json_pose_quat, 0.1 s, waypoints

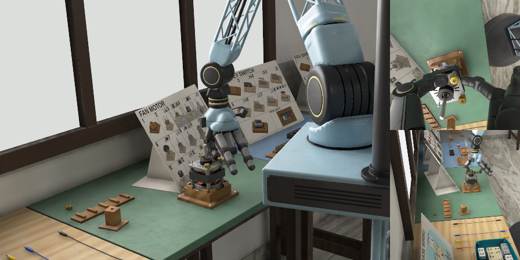R 488 -289 919, 0 0 -100, -80 59 0, 25, tips 0 -26 158, 30 125 157, 0 23 160, -30 124 157. Base. Camera -184 1257 1524, 42 -86 -29, -90 -42 -6
{"arm": {"position": [0.488, -0.289, 0.919], "rotation": [0.002, -0.451, 0.893, -0.001], "gripper": 0.025, "thumb": [0.000, -0.026, 0.158], "index": [0.030, 0.125, 0.157], "middle": [0.000, 0.023, 0.160], "ring": [-0.030, 0.124, 0.157]}, "base": [0.000, 0.000, 0.000]}

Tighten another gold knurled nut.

{"arm": {"position": [0.487, -0.289, 0.919], "rotation": [0.003, -0.443, 0.897, -0.001], "index": [0.030, 0.124, 0.157], "middle": [0.000, 0.022, 0.160]}}
